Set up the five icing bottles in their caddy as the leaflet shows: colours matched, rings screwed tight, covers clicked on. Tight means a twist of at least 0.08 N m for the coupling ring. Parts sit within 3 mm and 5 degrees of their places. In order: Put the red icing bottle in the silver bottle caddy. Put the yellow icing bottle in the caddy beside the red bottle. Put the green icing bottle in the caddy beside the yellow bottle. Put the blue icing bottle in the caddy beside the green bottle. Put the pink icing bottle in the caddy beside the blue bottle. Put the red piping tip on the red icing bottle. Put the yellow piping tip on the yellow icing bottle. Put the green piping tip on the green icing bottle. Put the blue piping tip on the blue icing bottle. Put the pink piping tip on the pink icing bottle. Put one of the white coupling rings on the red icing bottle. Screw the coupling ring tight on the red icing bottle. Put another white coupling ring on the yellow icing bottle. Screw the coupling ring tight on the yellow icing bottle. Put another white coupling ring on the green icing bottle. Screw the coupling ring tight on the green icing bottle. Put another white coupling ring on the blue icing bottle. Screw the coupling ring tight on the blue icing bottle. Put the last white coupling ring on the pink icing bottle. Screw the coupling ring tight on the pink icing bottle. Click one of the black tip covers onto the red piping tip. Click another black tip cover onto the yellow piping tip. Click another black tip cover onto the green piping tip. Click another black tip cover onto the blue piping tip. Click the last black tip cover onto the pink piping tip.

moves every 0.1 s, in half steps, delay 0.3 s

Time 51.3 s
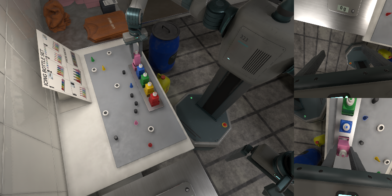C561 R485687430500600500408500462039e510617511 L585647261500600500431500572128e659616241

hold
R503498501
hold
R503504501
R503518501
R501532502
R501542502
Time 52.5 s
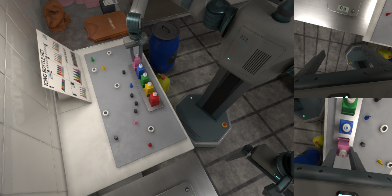C561 R485694429500600500408500462039e509617511 L585647261500600500431500572128e659616241

hold
hold
hold
R502500499500500500516
hold
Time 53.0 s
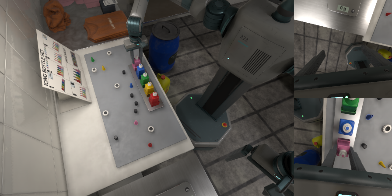C561 R485698429500600500408500462039e509618510 L585647261500600500431500572128e659616241

R502500499
hold
R503486501
R503464501
R505436496
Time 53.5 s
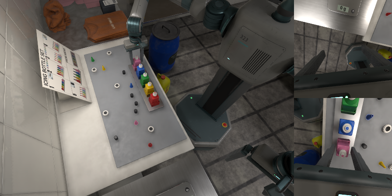C561 R485699429500600500408500462055e509618510 L585647261500600500431500572128e659616241

R506414488
R509404463
R514412422
R521430384e413502400 Le499502503
R526452357
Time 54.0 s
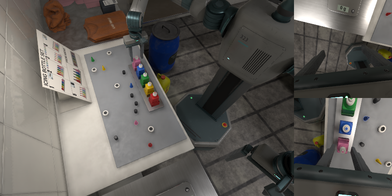C561 R485689428500600500408500462055e509617510 L585647261500600500431500572128e659616241

R529468345
R531482341
R531492340
R531498340e429494330
R531504340e442490330
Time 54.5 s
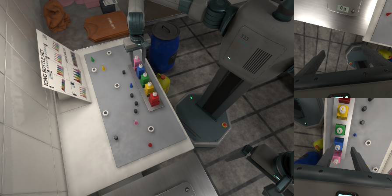C561 R489677404500600500408500462055e494618492 L585648260500600500431500572128e659616241

R531508340e455488329
R531512340
R530518342
R530520342
R530526342
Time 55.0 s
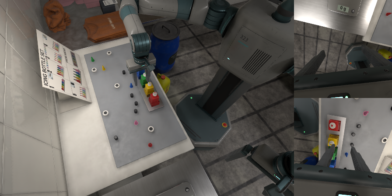C561 R495678371501600501408501462055e480618457 L585647261500600500431500572128e659616241

R530530342
R529536345
R529540345
R528546348
R526554353
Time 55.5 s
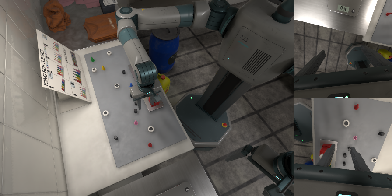C561 R501683338501600501408501462055e478620423 L585647260500600500431500572128e659616241

R524566363
R519572385
R514570418
R507558455
R502534481
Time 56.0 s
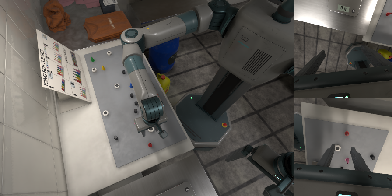C561 R506694308501600501408501462055e486626393 L585647260500600500431500572128e659616241

R498516496
hold
hold
hold
hold
